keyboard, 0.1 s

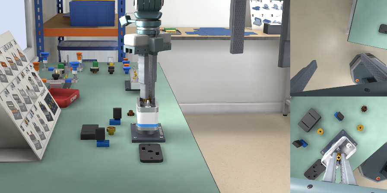R 10 321 1245, 0 100 0, 77 0 64, 11. L 200 132 804, 0 100 0, -40 0 92, 128. Base. Camera 439, 0 26 97, 100 -1 0

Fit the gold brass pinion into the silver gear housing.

R> x4
